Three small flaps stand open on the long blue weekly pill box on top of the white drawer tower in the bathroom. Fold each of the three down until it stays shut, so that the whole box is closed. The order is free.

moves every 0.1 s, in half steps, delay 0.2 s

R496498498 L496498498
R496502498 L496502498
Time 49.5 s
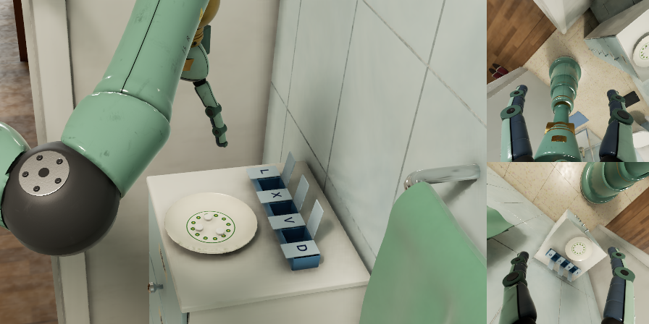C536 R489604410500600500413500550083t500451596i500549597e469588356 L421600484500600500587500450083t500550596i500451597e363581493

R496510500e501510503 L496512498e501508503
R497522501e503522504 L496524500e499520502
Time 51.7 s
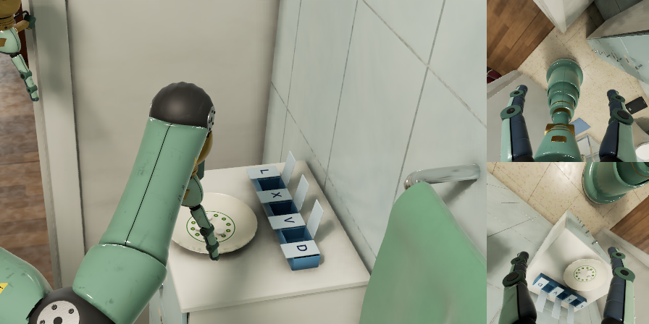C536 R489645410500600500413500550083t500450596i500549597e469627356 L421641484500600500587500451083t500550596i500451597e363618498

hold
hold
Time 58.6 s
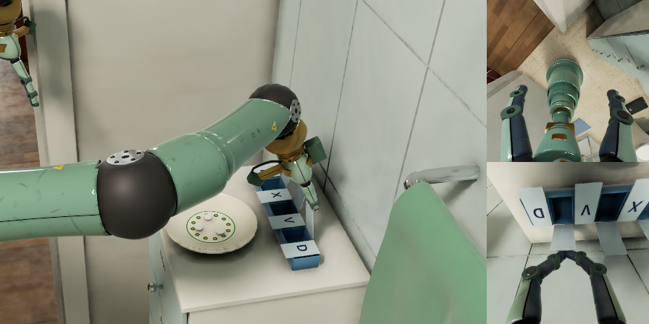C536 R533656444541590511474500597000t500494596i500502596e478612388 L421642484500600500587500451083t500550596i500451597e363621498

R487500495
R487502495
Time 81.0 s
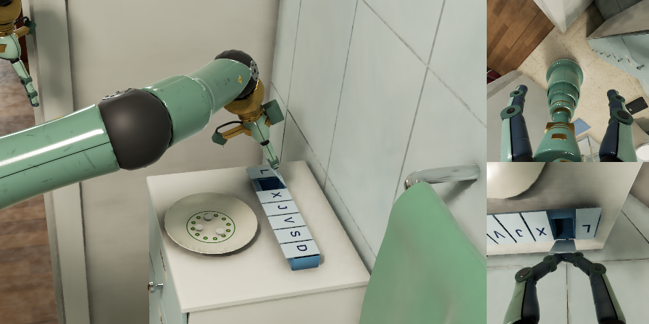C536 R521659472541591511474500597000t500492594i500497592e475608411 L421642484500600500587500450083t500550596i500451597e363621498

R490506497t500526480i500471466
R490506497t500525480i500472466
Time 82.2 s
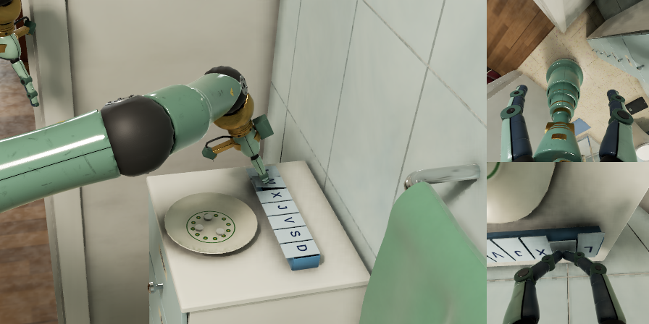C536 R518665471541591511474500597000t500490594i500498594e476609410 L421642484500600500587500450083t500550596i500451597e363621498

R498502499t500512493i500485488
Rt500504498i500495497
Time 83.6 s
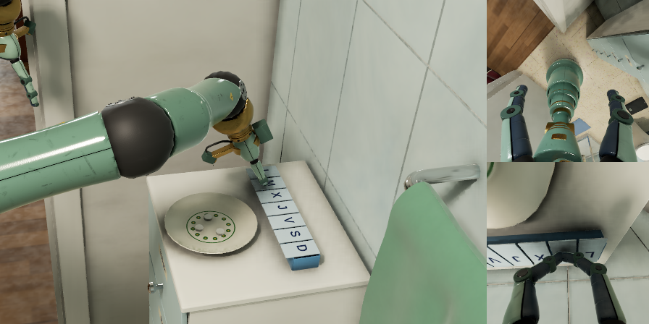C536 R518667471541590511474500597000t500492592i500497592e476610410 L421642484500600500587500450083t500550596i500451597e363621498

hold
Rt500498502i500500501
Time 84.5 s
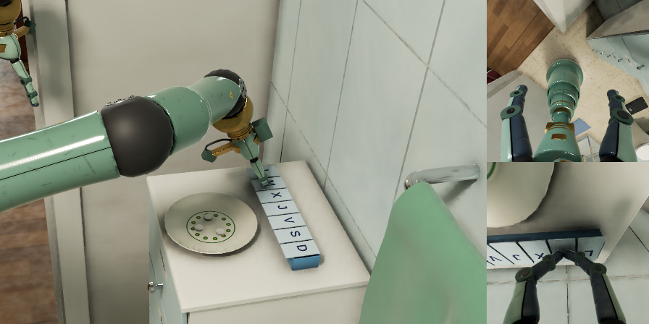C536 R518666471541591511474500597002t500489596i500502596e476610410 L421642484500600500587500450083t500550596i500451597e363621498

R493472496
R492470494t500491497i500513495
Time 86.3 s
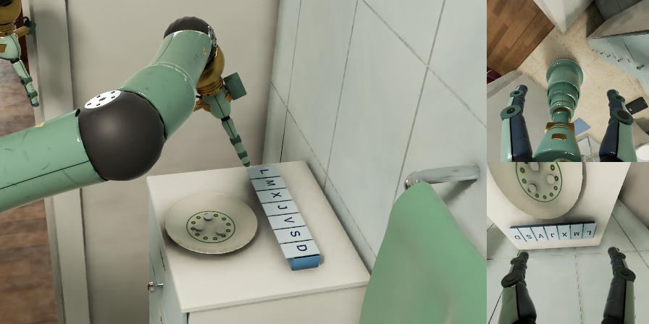C536 R505643461540591511474500597083t500451596i500549597e474599395 L421642484500600500587500450083t500550596i500451597e363621498

R478488482
R480488486
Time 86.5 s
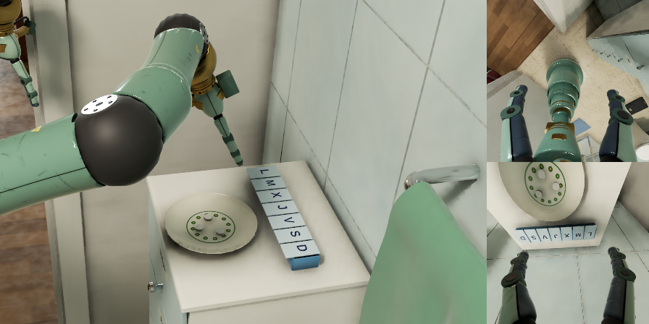C536 R503641459540591511474500597083t500451596i500549597e474599392 L421642484500600500587500450083t500550596i500451597e363621498

R485492490
hold
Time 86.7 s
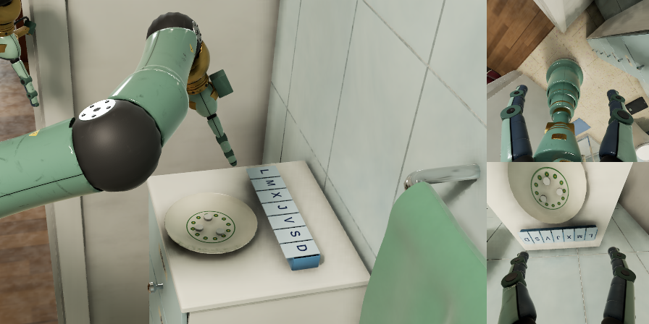C536 R501640457540591511474500597083t500451596i500549597e474599390 L421642484500600500587500450083t500550596i500451597e363621498

hold
hold
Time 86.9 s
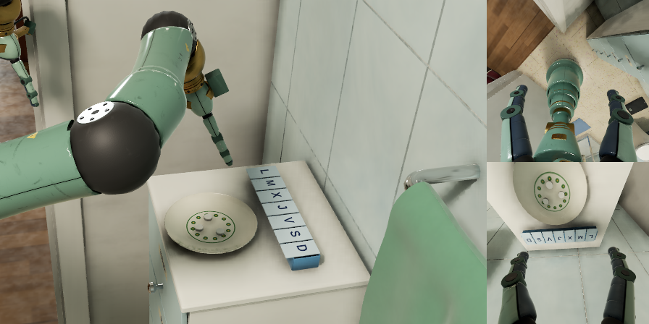C536 R500640456540591511474500597083t500451596i500549597e474599389 L421642484500600500587500450083t500550596i500451597e363621498

hold
hold
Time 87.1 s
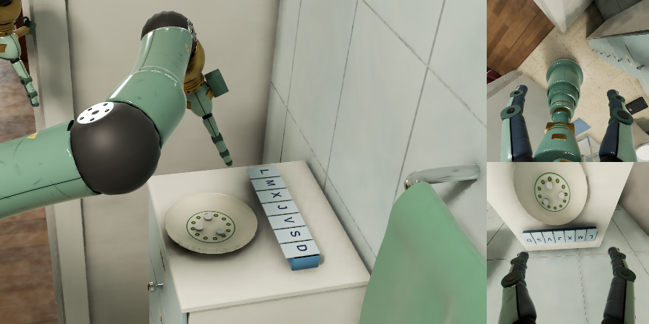C536 R500640456540591511474500597083t500451596i500549597e474599388 L421642484500600500587500451083t500550596i500451597e363621498

hold
hold
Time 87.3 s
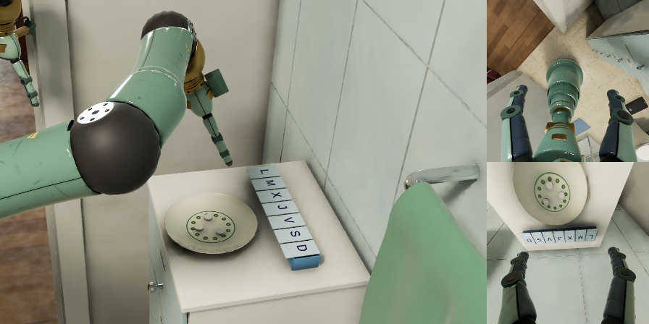C536 R500640456540591511474500597083t500451596i500549597e474599388 L421642484500600500587500450083t500550596i500451597e363621498

hold
hold
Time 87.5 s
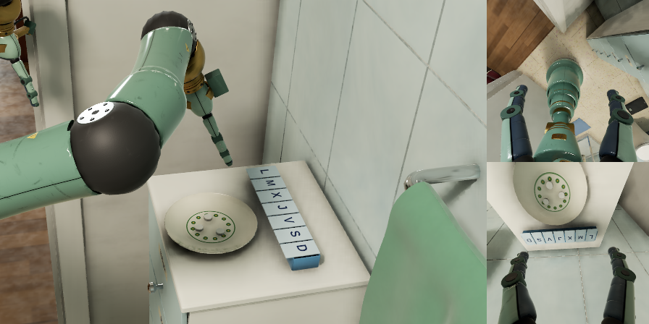C536 R500640456540591511474500597083t500451596i500549597e474599388 L421642484500600500587500450083t500550596i500451597e363621498

hold
hold
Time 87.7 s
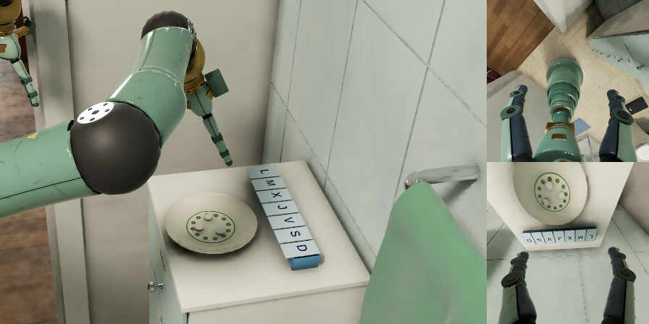C536 R500640456540591511474500597083t500451596i500549597e474599388 L421642484500600500587500450083t500550596i500451597e363621498

done
